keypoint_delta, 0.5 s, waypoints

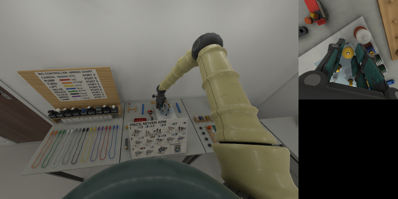R 108 782 678, 1 100 0, 61 -1 79, 26. Base. Head -5 45. Camera 853, 0 71 71, 100 0 0

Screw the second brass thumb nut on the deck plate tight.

R500500500508500510493500490 B500500500
